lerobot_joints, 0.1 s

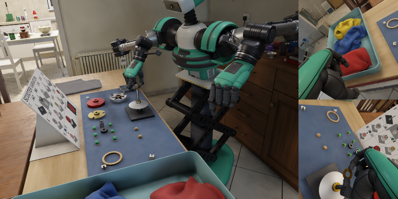R joints 89 26 -75 119 54 -96 70, 442 29 155, -9 -5 -99, 96 26 -10, 9, tips 18 29 107, 18 64 107, 6 44 67, -9 41 60, -21 40 54. L joints 59 115 -42 103 111 -56 -6, 435 535 258, 0 0 -100, -100 0 0, 38, tips 15 -10 124, 15 -82 125, 6 -43 74, -10 -40 66, -21 -39 60. Torso joints 177. Base. Camera 913 922 572, -47 -78 -43, -84 54 -6
{"right_j1.pos": 89.3, "right_j2.pos": 25.6, "right_j3.pos": -74.7, "right_j4.pos": 119.0, "right_j5.pos": 53.9, "right_j6.pos": -96.1, "right_j7.pos": 70.2, "right_grip.pos": 10, "right_thumb_x.pos": 17.5, "right_thumb_y.pos": 29.3, "right_thumb_z.pos": 106.6, "right_index_x.pos": 17.7, "right_index_y.pos": 63.6, "right_index_z.pos": 107.1, "right_middle_x.pos": 6.4, "right_middle_y.pos": 43.5, "right_middle_z.pos": 66.9, "right_ring_x.pos": -9.4, "right_ring_y.pos": 40.7, "right_ring_z.pos": 60.1, "right_little_x.pos": -21.1, "right_little_y.pos": 40.3, "right_little_z.pos": 54.0, "left_j1.pos": 59.2, "left_j2.pos": 115.2, "left_j3.pos": -42.5, "left_j4.pos": 102.6, "left_j5.pos": 111.3, "left_j6.pos": -56.4, "left_j7.pos": -5.6, "left_grip.pos": 39, "left_thumb_x.pos": 14.8, "left_thumb_y.pos": -10.2, "left_thumb_z.pos": 124.3, "left_index_x.pos": 14.9, "left_index_y.pos": -82.3, "left_index_z.pos": 125.2, "left_middle_x.pos": 6.1, "left_middle_y.pos": -43.2, "left_middle_z.pos": 73.7, "left_ring_x.pos": -10.2, "left_ring_y.pos": -40.1, "left_ring_z.pos": 65.9, "left_little_x.pos": -21.2, "left_little_y.pos": -39.0, "left_little_z.pos": 59.7, "t1.pos": 176.6, "forward.pos": 0.0, "left.pos": 0.0, "turn_left.pos": 0.0}

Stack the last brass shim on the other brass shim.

{"right_j1.pos": 88.7, "right_j2.pos": 28.3, "right_j3.pos": -73.3, "right_j4.pos": 120.5, "right_j5.pos": 58.2, "right_j6.pos": -98.3, "right_j7.pos": 68.5, "right_grip.pos": 6, "right_thumb_x.pos": 17.7, "right_thumb_y.pos": 32.0, "right_thumb_z.pos": 104.4, "right_index_x.pos": 18.3, "right_index_y.pos": 59.9, "right_index_z.pos": 105.9, "right_middle_x.pos": 6.4, "right_middle_y.pos": 43.5, "right_middle_z.pos": 66.8, "right_ring_x.pos": -9.5, "right_ring_y.pos": 40.4, "right_ring_z.pos": 60.3, "right_little_x.pos": -20.8, "right_little_y.pos": 40.3, "right_little_z.pos": 53.9, "left_j1.pos": 59.2, "left_j2.pos": 115.1, "left_j3.pos": -42.5, "left_j4.pos": 102.6, "left_j5.pos": 111.2, "left_j6.pos": -56.4, "left_j7.pos": -5.6, "left_grip.pos": 40, "left_thumb_x.pos": 14.8, "left_thumb_y.pos": -10.3, "left_thumb_z.pos": 124.3, "left_index_x.pos": 14.9, "left_index_y.pos": -82.5, "left_index_z.pos": 125.2, "left_middle_x.pos": 6.1, "left_middle_y.pos": -44.1, "left_middle_z.pos": 73.2, "left_ring_x.pos": -10.3, "left_ring_y.pos": -40.3, "left_ring_z.pos": 65.0, "left_little_x.pos": -20.9, "left_little_y.pos": -38.9, "left_little_z.pos": 59.7, "t1.pos": 176.6, "forward.pos": 0.1, "left.pos": 0.0, "turn_left.pos": 0.0}
